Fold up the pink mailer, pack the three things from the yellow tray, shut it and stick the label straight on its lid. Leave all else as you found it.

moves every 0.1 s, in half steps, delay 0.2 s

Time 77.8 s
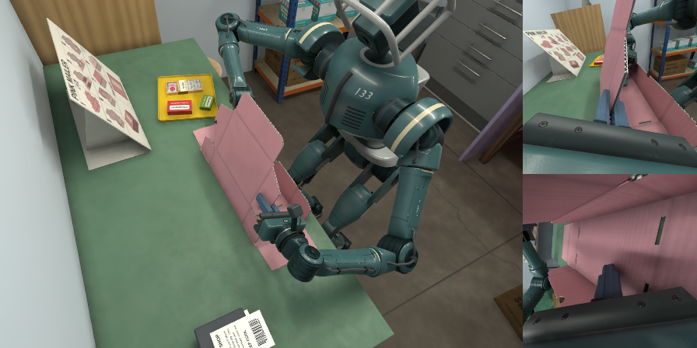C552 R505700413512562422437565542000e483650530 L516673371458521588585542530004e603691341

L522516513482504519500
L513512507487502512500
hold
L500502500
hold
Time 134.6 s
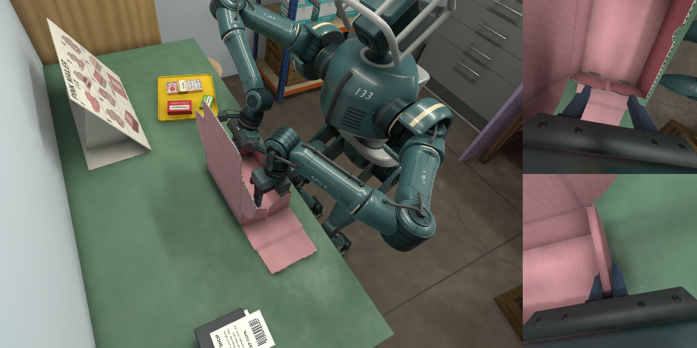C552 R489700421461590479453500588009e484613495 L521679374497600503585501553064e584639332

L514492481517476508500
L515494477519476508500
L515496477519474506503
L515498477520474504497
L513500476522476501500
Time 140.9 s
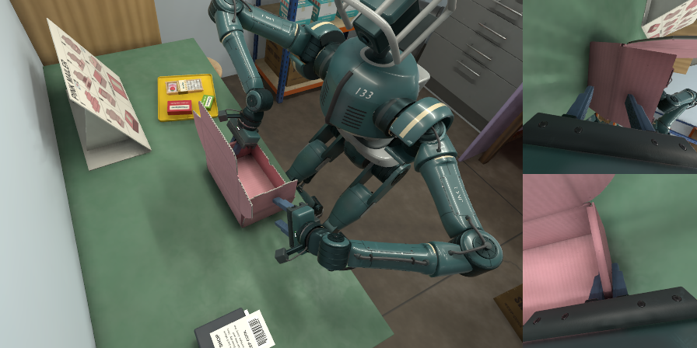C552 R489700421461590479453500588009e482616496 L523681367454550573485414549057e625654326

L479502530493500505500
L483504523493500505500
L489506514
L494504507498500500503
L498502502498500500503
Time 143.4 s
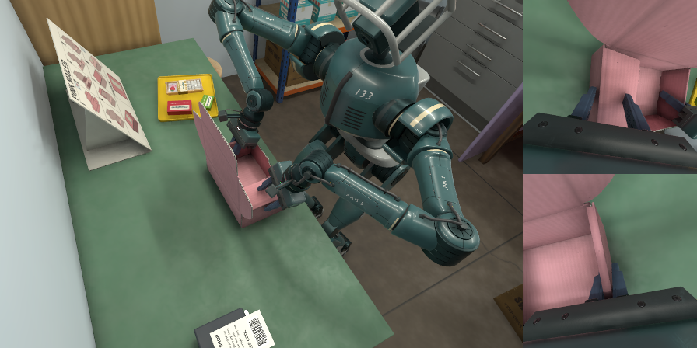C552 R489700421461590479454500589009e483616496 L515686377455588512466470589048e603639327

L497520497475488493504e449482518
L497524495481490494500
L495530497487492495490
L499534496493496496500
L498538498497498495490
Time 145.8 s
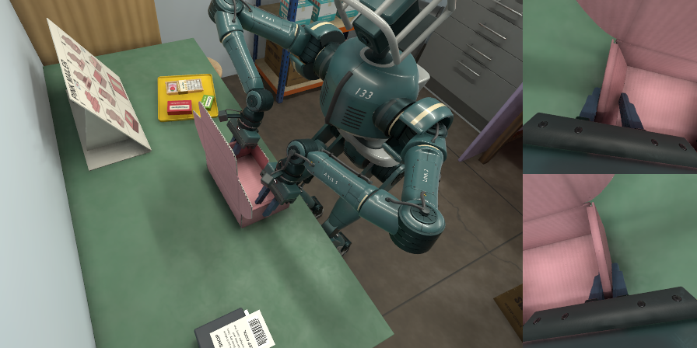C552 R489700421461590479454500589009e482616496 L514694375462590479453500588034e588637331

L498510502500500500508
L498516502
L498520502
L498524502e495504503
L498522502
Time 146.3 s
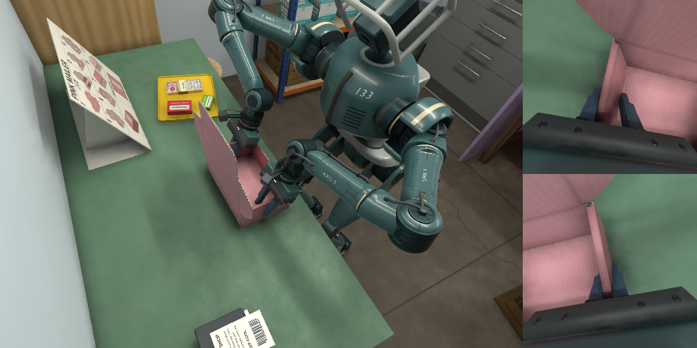C552 R489700421461590479454500589009e482616496 L514696375462590479453501588034e587638331

L498516502
hold
L498506502
hold
hold
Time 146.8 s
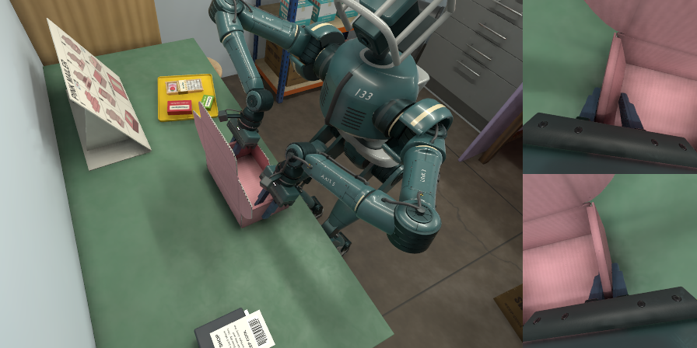C552 R489700421461590479454500589009e483616496 L514699375463590479453501588034e587638331

L500502500500500500493
L500498498500500500490
L500498498502500500490
L501500496500500498490
L501502494498500498490
L501502494498500498490
L504502493498500498490
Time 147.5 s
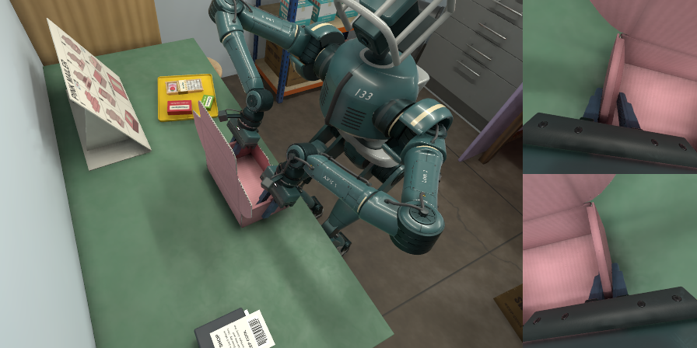C552 R489700421461590479454500589009e483616496 L514698375462590480453500588027e588638331

L504502493497500497490
L504502493497500497490
L501502494498500498490
L501502494498500500491
L500500498498500500493
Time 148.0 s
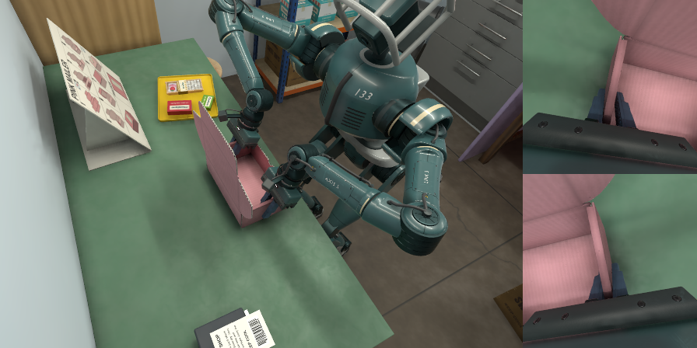C552 R489700421461590479453500588009e483616496 L515698373462590480453500588018e590638330

L498502500498500498494
L498502500498500498495
L498502502498500500495
L498502502500500500495
hold
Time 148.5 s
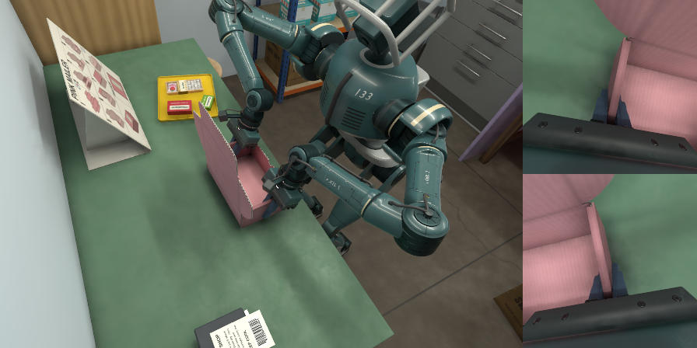C552 R489700421461590479453500589009e483616496 L516698373462590479453501588009e590638330

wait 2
L498508502500500500505
L498514502
L498520502
L498524502
L498526502
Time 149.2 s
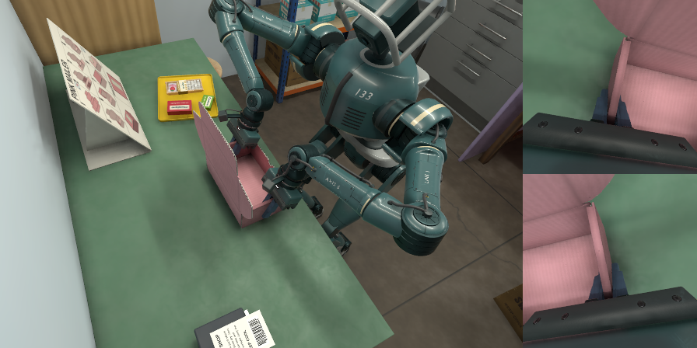C552 R489700421461590479453500589009e483616496 L516698373463590479453501588009e590638330

L498528502
L498530502
L498528502
L498526502502500498505
hold
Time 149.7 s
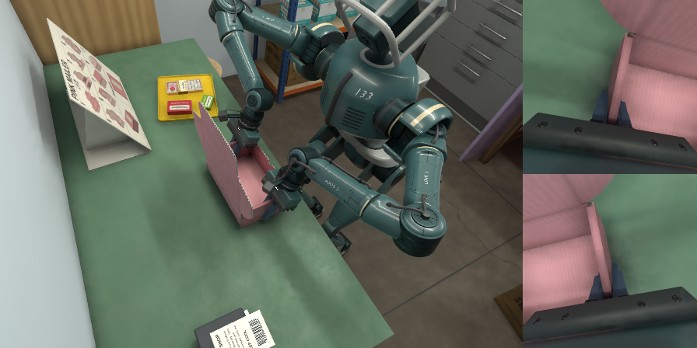C552 R489700421461590479453500589009e483616496 L516700373462590479453501588010e590639330

hold
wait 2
R500508500 L498512502
R498500498 L496500501
R491500494 L490498498500498502500
R483500486500496500500 L485498493500496502500
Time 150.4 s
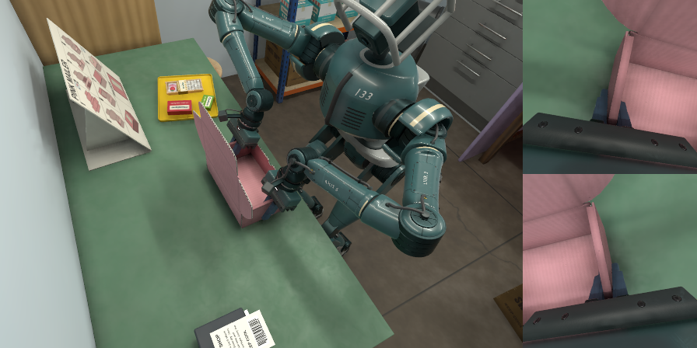C552 R489700421461590479453500589009e483616496 L516700373463591479453501588010e590639330

R476498480500496498500e499496494 L480498487500494502500
R470498477500494498500 L477498485500494502500
R468500477500494500500 L475498484500494502500
R472502478500496500500 L478500487500494502500
R480500481500496498500 L484500490
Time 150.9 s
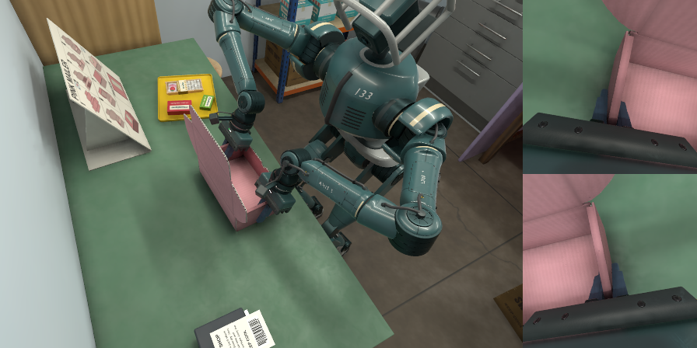C552 R482699417461590478450500587009e482616496 L511700370464591478449501586010e588639331

R485500486 L487498493500496502500
L493498496
R499500496500500500500 L496500499
hold
hold
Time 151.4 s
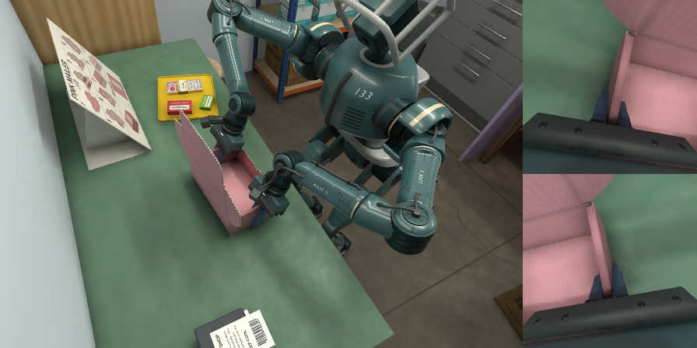C552 R478700414462590477448500585009e482617495 L508700367465591477447501585010e586640332

L500498502500500502519
hold
L498500502
hold
L500502500
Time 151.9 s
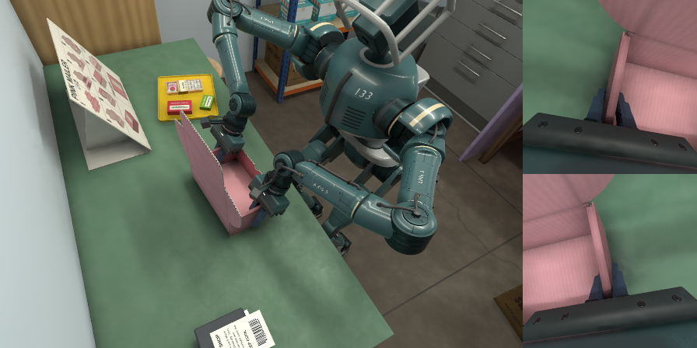C552 R478700414462590477448500585009e482617495 L508700368464590477447500585025e586640332

hold
hold
hold
hold
L502500500
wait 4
R500502500e500496498 L500494500e498486502
Re499492496 L500488500e498480502
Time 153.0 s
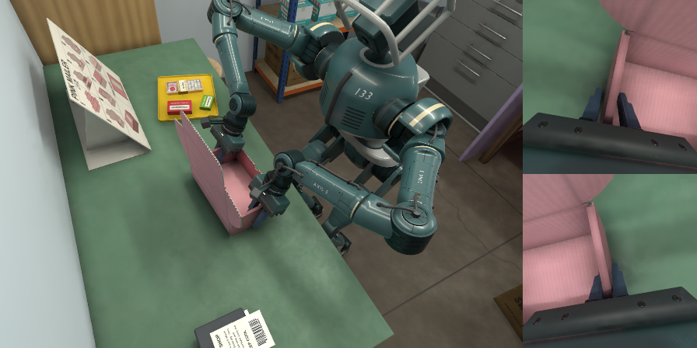C552 R478700414462590477448500585009e482617495 L508700368464590477447500585029e586640332

Re497490495 L500482500e498480502
Re495488493 L500476500e498476500
Re494486490 L500470500e498470500
Re494484490 L500468500e498468500
Re494484489 L500466500e498464500
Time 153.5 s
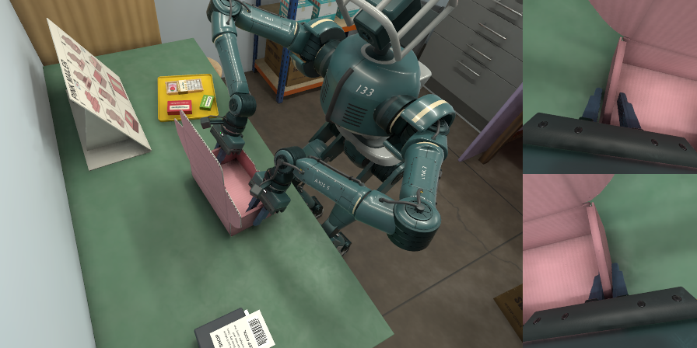C552 R478700414462590477448500585009e481615493 L508696368464590477447501585029e586635332

Re494482489 L500462500e498460500
Re494482489 L500458500e498458500
Re494484489 L500458500e498460500
Re494484489 L500460500e498460500
Re496484489 L500462500e498460500
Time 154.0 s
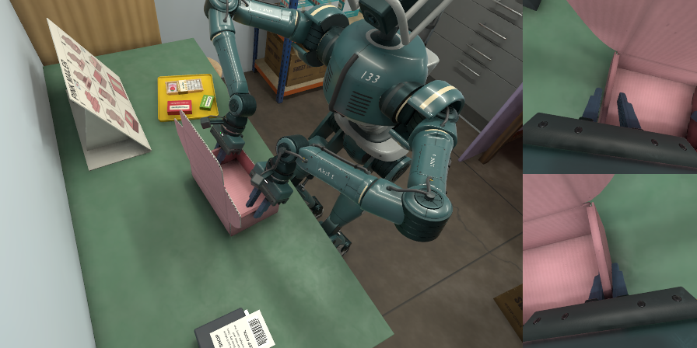C552 R478700414462590477448500585009e480611490 L508686368464590477447501585029e586624332

Re498484489 L500464500e498462500
Re498486491 L500466500e500466500
Re497488493 L500468500e500470500
Re497490493 L500474500e500474502
R502498500e499492496 L500480500e498480500
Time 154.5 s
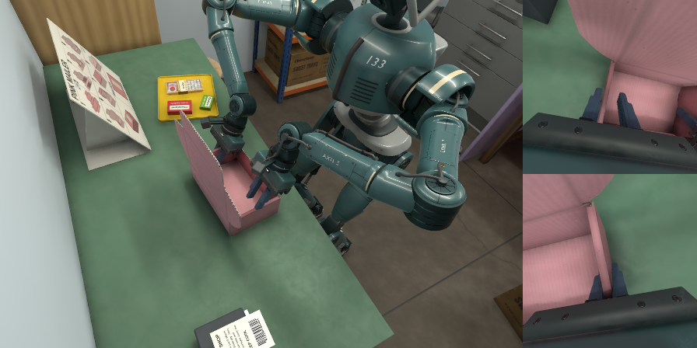C552 R478700414462590477448500585009e479607487 L508675368464590477447500585029e586614332

L500486500
L500492500
R500500500
hold
hold
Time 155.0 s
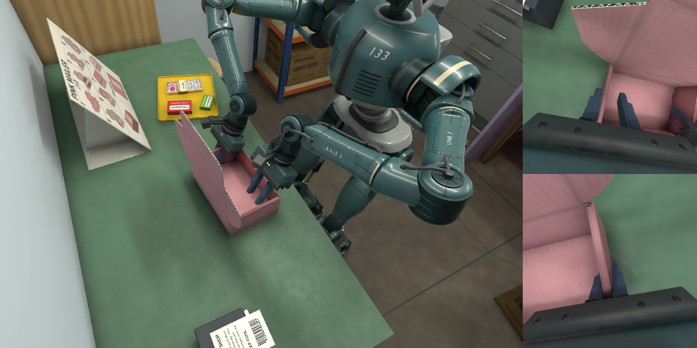C552 R478700414462590477448500585009e478606486 L508670368464590477447500585029e586609332

R500502500 L501490494507494497500
R500504500e497512505 L500484490515488495500
R500508500 L500480490519486496500
R500510500e496520507 L500480490522484494500
L498480489522484494500
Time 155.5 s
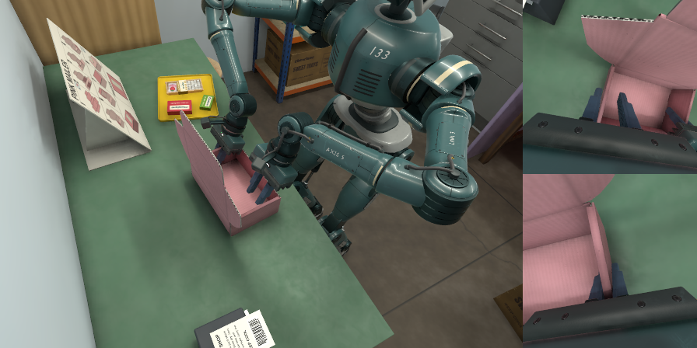C552 R478700414462590477448500585009e478607487 L508667366467593483441494580029e588608331

L496480489522484494500
L499480487524484495500
L499478487524482495500
L497476487524482493500
L494476489526482493500
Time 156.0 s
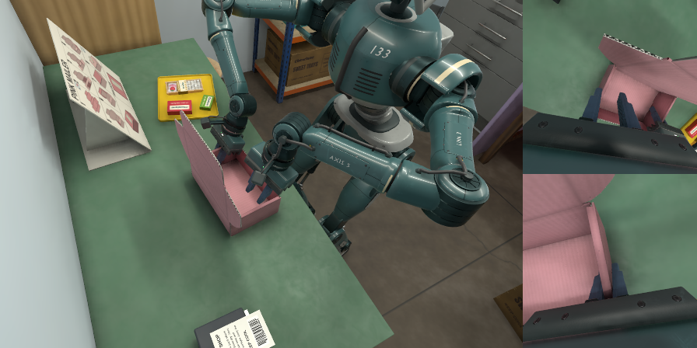C552 R478700414462590477448500585009e478608488 L508662363473596497430482569029e590608330

L494476489526480493500
L494478489526480493504
L494478489526480493500
L494478489528480494500
L494476490528480494497
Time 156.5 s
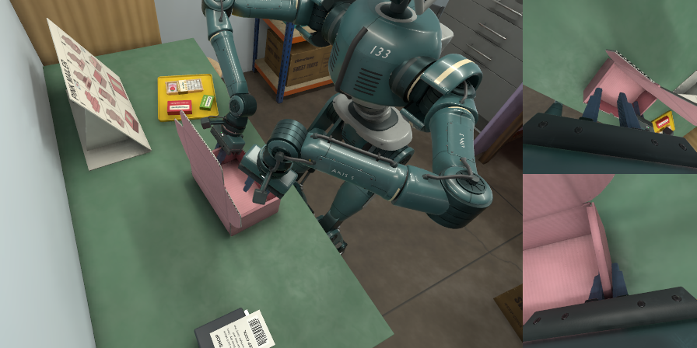C552 R478700414462590477448500585009e478608488 L506654359479596518416472547033e592609329

L493478492528480494500
L491480494528480494500
L489480494528478494500
L489480494528480494500
L487478493528480492500
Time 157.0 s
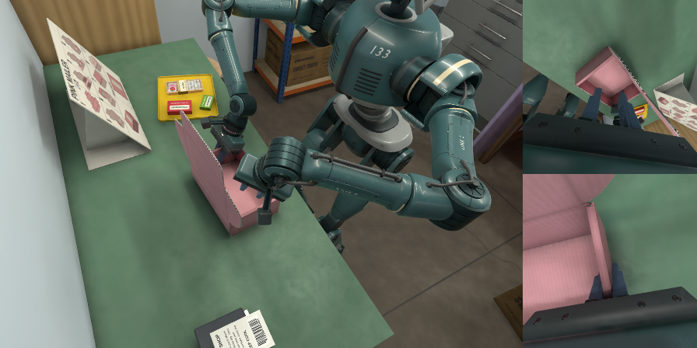C552 R478700414462590477448500585009e478608488 L504649357479590538408468524030e592610329

L487480495528480492500
L486482497528478494500
L487482495526478493500
L487482493526480493500
L487482495528482494500
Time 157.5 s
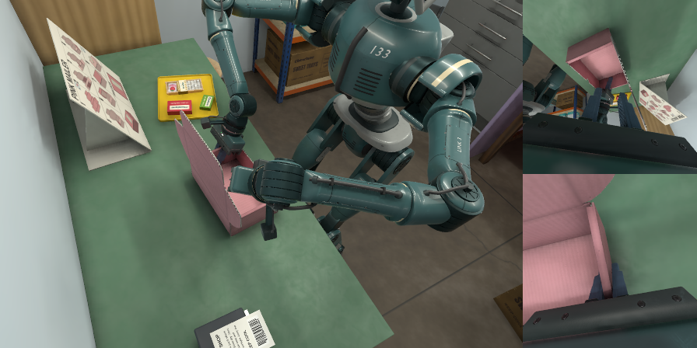C552 R478700414462590477448500585009e478608488 L501643355474578557404473494030e591613330

L487484495526480493500
Re500508498 L485484495526480493500e500502500
L485484493526482495500
L485484493524482495500
L487486495524482495500
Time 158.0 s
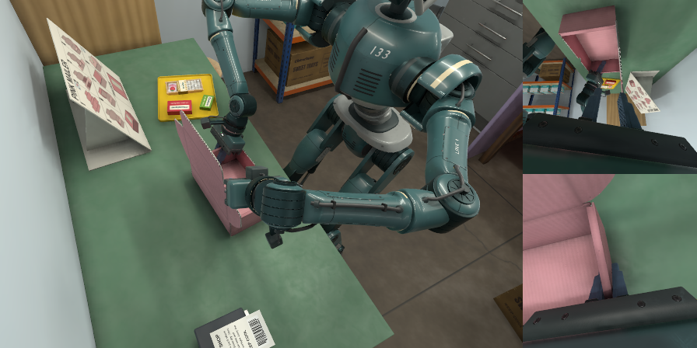C552 R478700414462590477448500585009e478608488 L498639354468565569405482473030e590614330

L487486495524482495500
L487488493524482495500
L489488494522484494500
L489490494522484494500
L489490495519486496500
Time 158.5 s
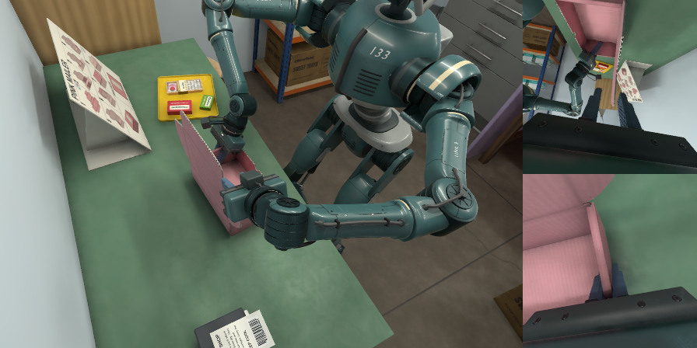C552 R478700414462590477448500585009e478608488 L495635352459551576411495455030e591617330

L489492495517488496500
L493496496511492498500
hold
hold
hold
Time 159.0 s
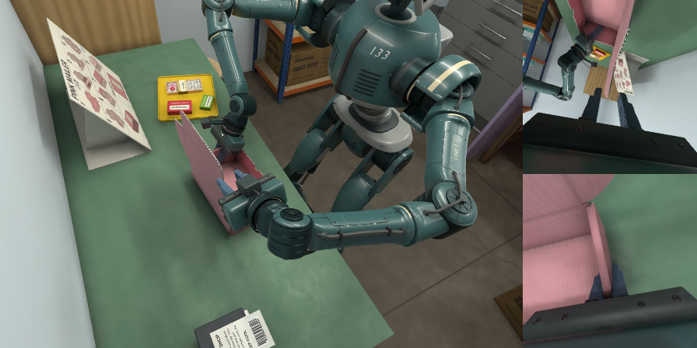C552 R478700414462590477448500585009e478608488 L493633351452541578416505446030e592619329

hold
hold
L496500499
hold
L498502500
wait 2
L487508520
L475516538500500500495
L472520543
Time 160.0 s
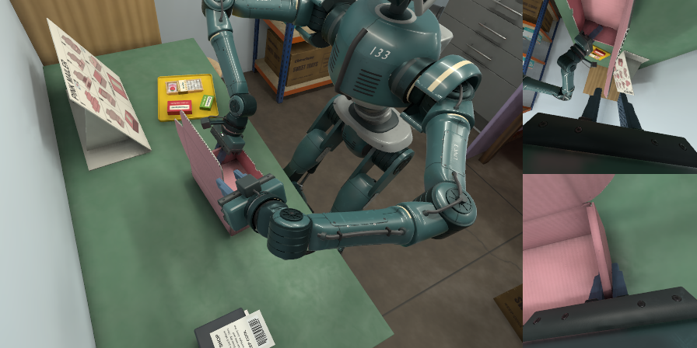C552 R478700414462590477448500585009e478609488 L492633351452541577416504446030e592619329

L478518534500500500494
L485514523
L491510512
L495506505
hold
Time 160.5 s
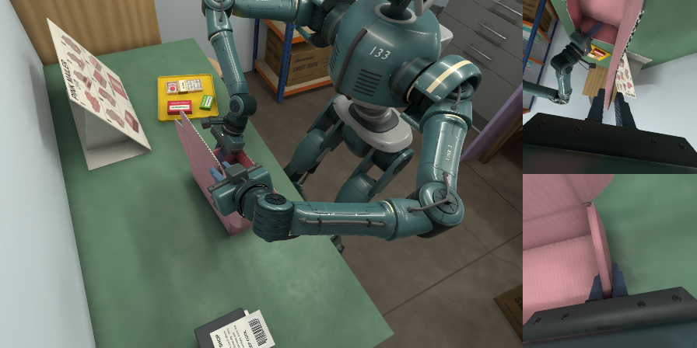C552 R478700414462590477448500585009e478609488 L487637361452541578416504446019e588622331

hold
L500500500500500500482
hold
L498500498
hold
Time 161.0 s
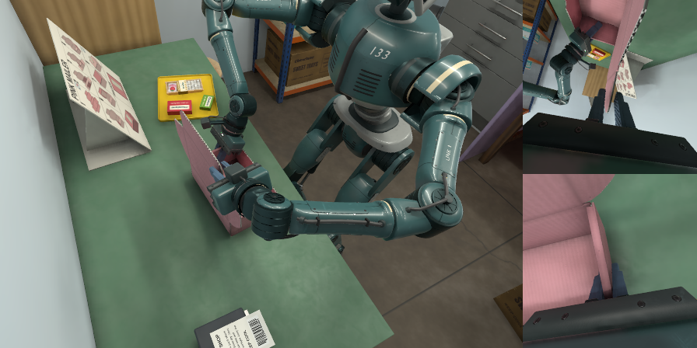C552 R478700414462590477448500585009e478609488 L487638361452541578416504446008e588622331

hold
hold
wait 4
L504500501492500510500e518494494
L507500504485500523500
L511500505481500529500
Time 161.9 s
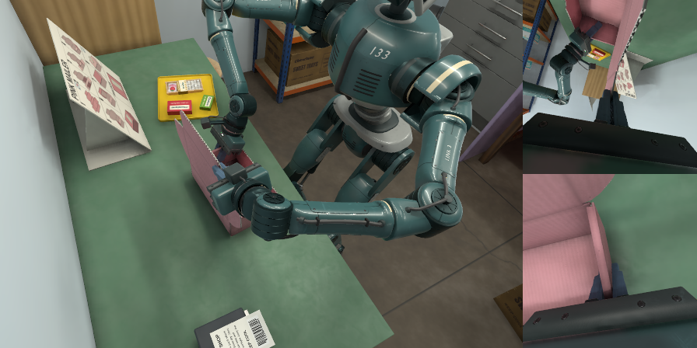C552 R478700414462590477448500585009e478609488 L487638361452541577416503446003e588622331

L509502504481500529500
L509502504481500529500
L509502504479500528500
L507504504479498530500
L505506503479498530500
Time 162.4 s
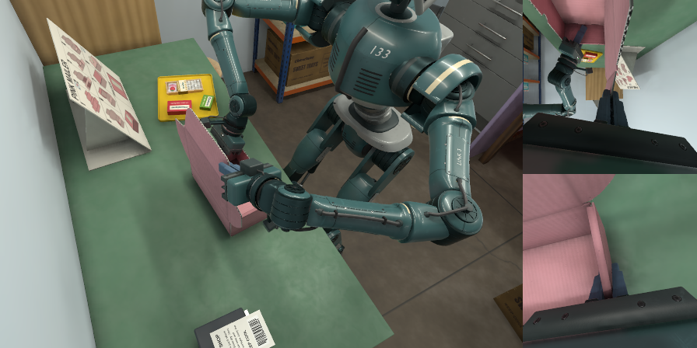C552 R478700413462590477448500585009e478608488 L490637363442540571419473448003e597623328

L505506503479498528500
L505506503479500528500e529508496
L505508503479500528500
L507510504481498531500
L507510504481498531500
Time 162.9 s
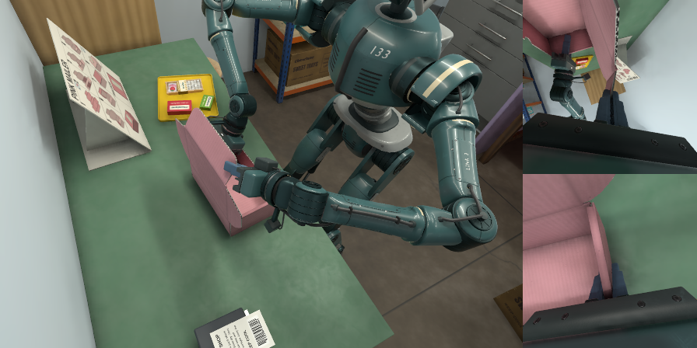C552 R478700413462590477448500585009e478608488 L492638365432535564430444456003e605627327

L505510503479500528500
L504512501482500527500
L504512501481500529500
L506512501481500529500
L506512501481500529500
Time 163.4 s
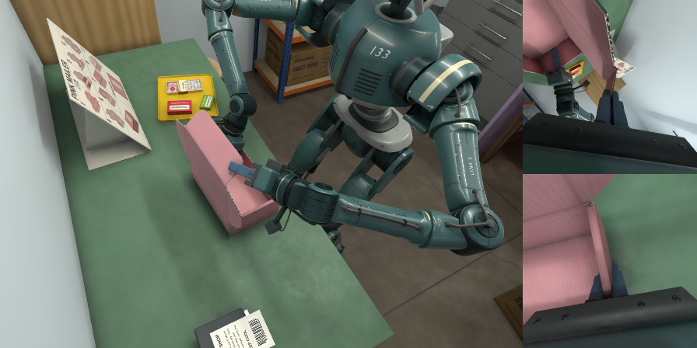C552 R478700413462590477448500585009e478608488 L494640366423526558449420468003e612632327

L504514501481500529500
L502514500482500527500
L502514500482500527500e512532511
L502516500481500529500
L500516500481500529500
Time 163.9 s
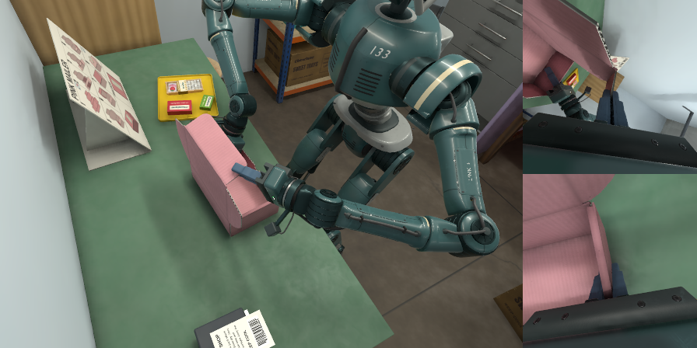C552 R478700413462589477448500585009e478608488 L496642367418514555473405484003e616641330

L500516500482500527500
L500516500482500527500
L498516500482500527500
L496516499482500527500
L496516499482500527500
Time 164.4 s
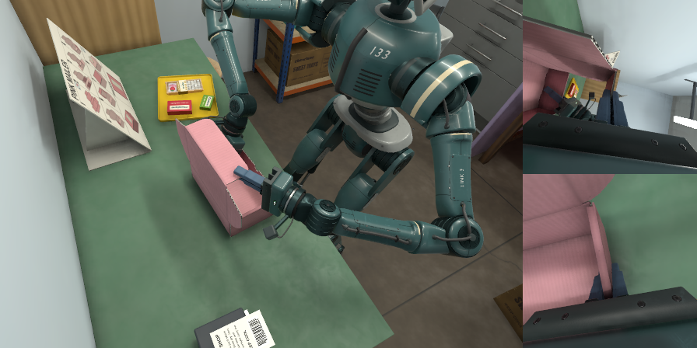C552 R478700413462589477448500585009e478609488 L497645368416500554500400501003e619653335

L496518499482500527500
L497518497482498527500
L497518497482498527500e491538533
L495518497485498523500
L497514497491498514500
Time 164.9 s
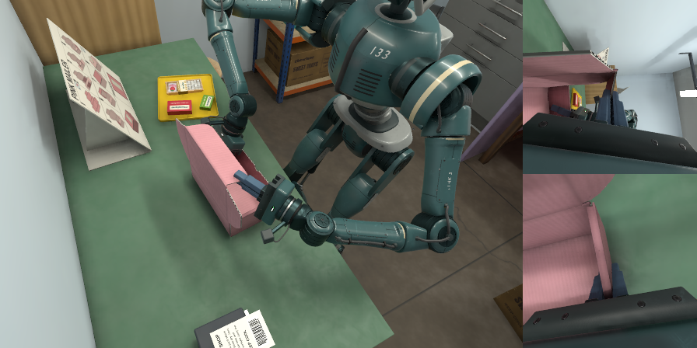C552 R478700413462589477448500585009e478609488 L497648368418487555527406519003e617667345

hold
hold
hold
L500498500501500496520
L503490503501500496538
L508484502
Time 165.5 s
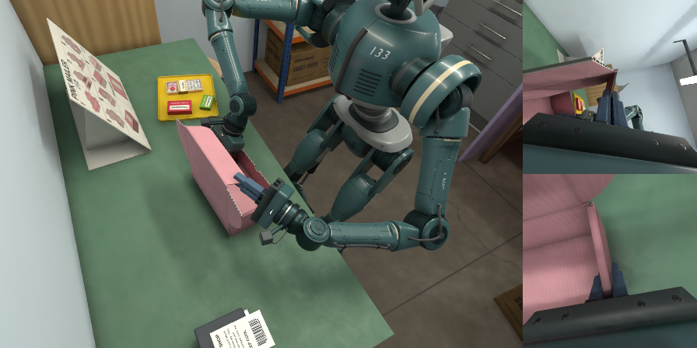C552 R478700413462589477448500585009e478609488 L497649368419482556537410525003e615671349

L515488499
L529496488
R500510502500500498514 L542506474
R500508500500500498503 L541510472498502502500
R500500498500500500512 L535508473493504503500
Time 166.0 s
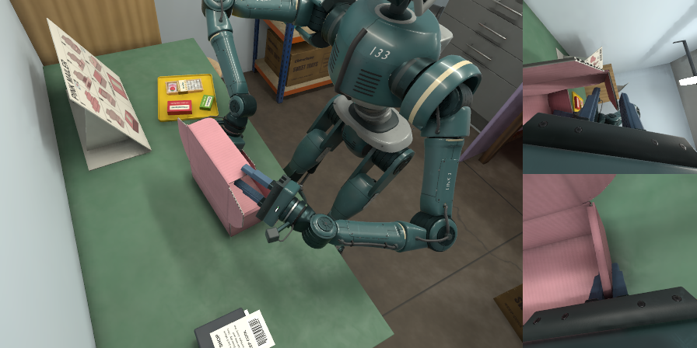C552 R478700413462589477448500585009e478609488 L501646367419484556535410525039e619669347

R501494496 L524504475485508501500
R500490498 L516502475477512501500
R500474500 L511500476473516502500
R500454500 L511500476472516504503
R500440502 L510498473472516504500
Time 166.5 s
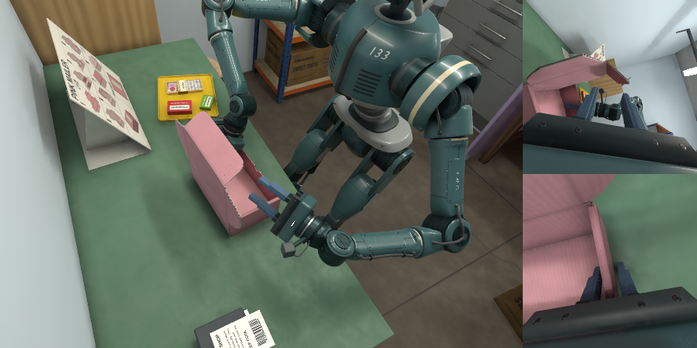C552 R478700413463590477448500585027e478608488 L509648359422489562538413532041e624667345

R503436505500500500503 L506498473471516504497
R506438510 L502498474471516504500e471466475
R509442516500500500511 L500498473471516504500
R505458526500504498500 L497498475469516503500
R498474538503508497510e504478536 L497498477469516501500
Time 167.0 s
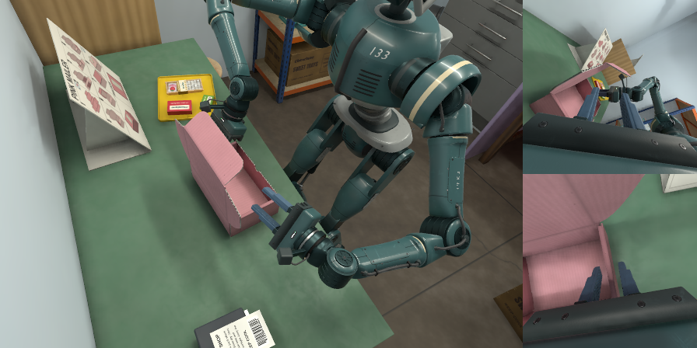C552 R479682415462590477448500585035e479597494 L512648352434506575548427549038e616657338

R486482554503510495500 L494500480469516501500
R477484569503510495511 L494500482469516503500
R468488581503510495500 L490502488469516503503
R464492590503510495511e514522605 L490504490469516503497
R463494592503510495500 L492506492469516503500
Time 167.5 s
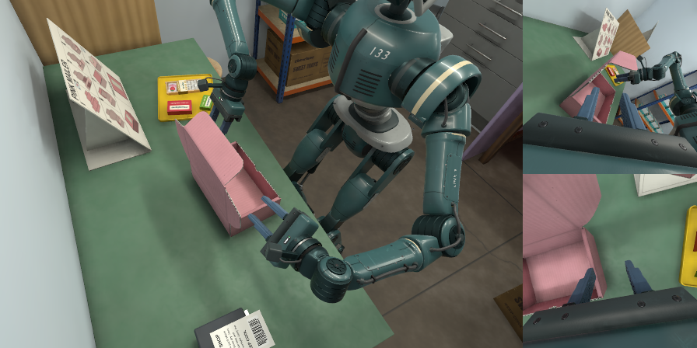C552 R477676427464591481454501589058e480594506 L511648347444525579558443559038e607651335

R466496591504510493504 L492504492469516503500
R469498585503508495500e533536593 L492504490469516503500
R470502580503506497503 L492506492471516504500
R471506578503506497500 L492506492471514504500
R469504577501508496500 L492504492473514502500
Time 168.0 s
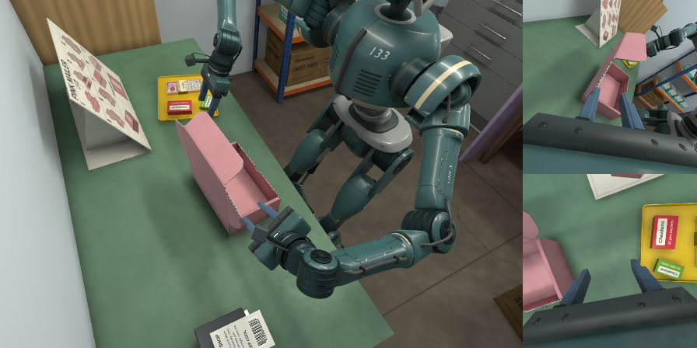C552 R468674451468594485461501592072e487601534 L509649344455547576569464563035e598644333

R469508577503508497500 L492506492473514502503
R469510575502506498504 L492504492473514502500
R470512571502506498500 L492504492475512503496
R472512572503506497500 L492504492477512503500
R472514570503506497500 L493504492477512503500
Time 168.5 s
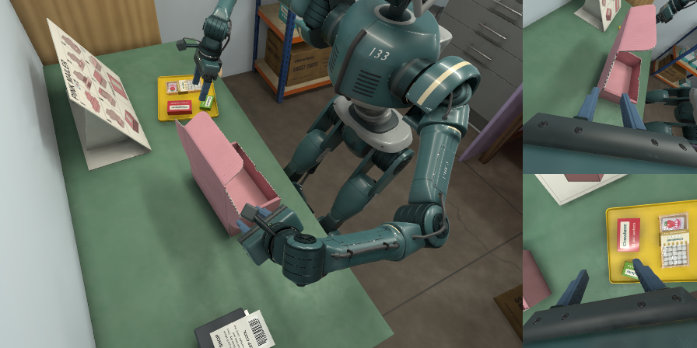C552 R459676473470595489467501594079e498610552 L506651342464564567579482559038e592638333

R471516567500506498504 L495504493479510502500
R472516563500504498500 L497502497487506501500
R474518562502504498500
R475520560502506498500
R475520558503506497503
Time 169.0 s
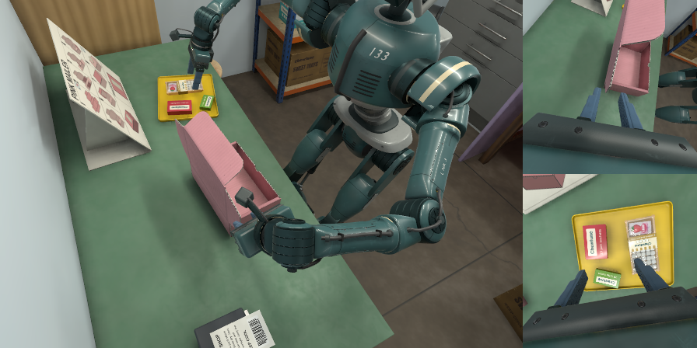C552 R452680492472596491472501596083e508616561 L505652341468575557584495554032e588635333

R476520554
R478518546500504498500
R488512528
R496504509
hold
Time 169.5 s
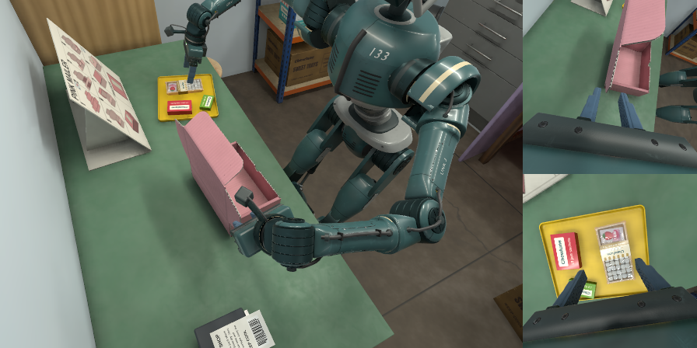C552 R445686507475596494476500597086e513619564 L505652341468575557584495554032e588635333

hold
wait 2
R502498500
hold
hold
L500500502
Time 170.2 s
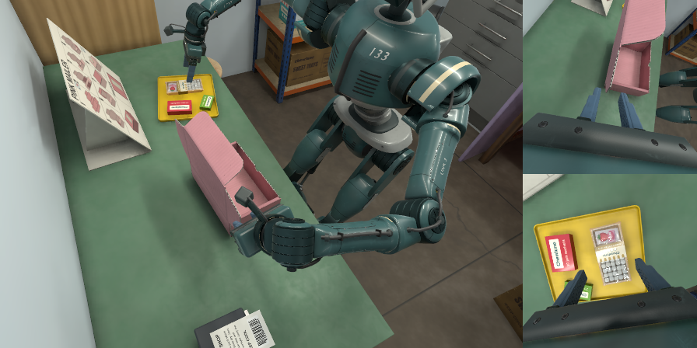C552 R445686508474596494476500597086e513619565 L505652341468575557584495554032e588635333

hold
R498504500500500500503 L500504502500500500503
R496522501 L494518511
R493542503 L485532521502500498495e497510505
R489552502500502500495 L481540529502500498495
R488552499 L481538529500500500500
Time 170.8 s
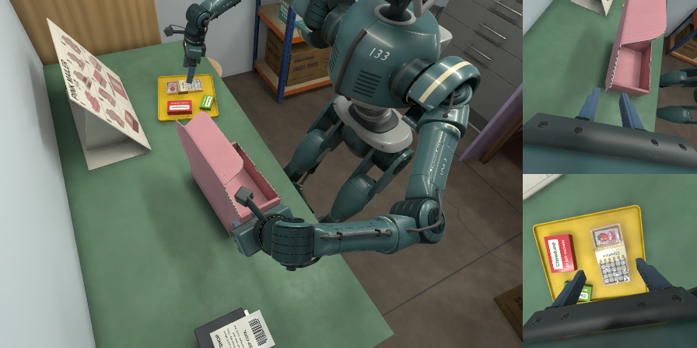C552 R444688508474596494476500597089e513619564 L504653342468575557584495554035e588636333

R490544498 L487532524500500500495
R493532496 L492522519
R494520499 L495512513
R496512499 L497508505500500500495
L500504502
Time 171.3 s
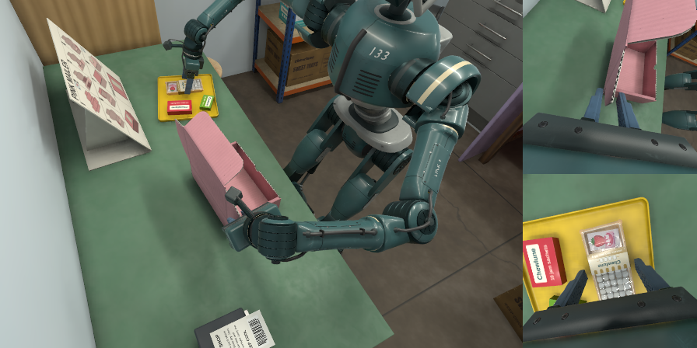C552 R442700508474596494477500597084e507617560 L500662349468575558584494554025e587640335

L500502500500500500496
hold
R500500500500500500495 L500498500500500500495
hold
R500500500500500500495 L500500500500500500497
